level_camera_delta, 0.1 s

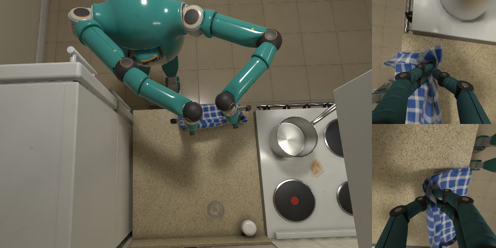R 9 1052 200, -4 100 -1, -17 0 99, 0, tips 0 -10 144, 12 4 144, -12 2 146. L 221 1070 224, 36 93 -11, 6 -14 -99, 0, tips 0 5 145, 12 -8 147, -12 -14 145. Camera 1152, -1 98 19, 100 1 0

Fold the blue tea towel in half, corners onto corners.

R500512471487500500500t500523487i500485492m500479489 L500510473497502502500t500487493i500515494m500506498
